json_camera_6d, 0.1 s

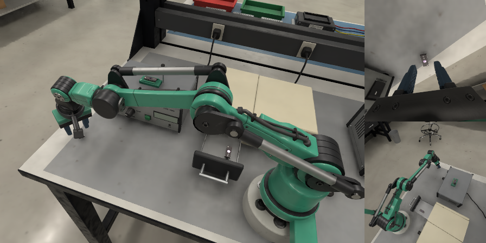R -282 15 603, -27 45 85, -79 40 -46, 35. Camera 504, 7 -69 -72
{"arm": {"position": [-0.282, 0.015, 0.603], "rotation": [0.549, 0.799, -0.246, -0.791, 0.403, -0.460], "gripper": 0.035}}

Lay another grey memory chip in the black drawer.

{"arm": {"position": [-0.284, 0.017, 0.609], "rotation": [0.549, 0.799, -0.246, -0.791, 0.403, -0.460], "gripper": 0.035}}
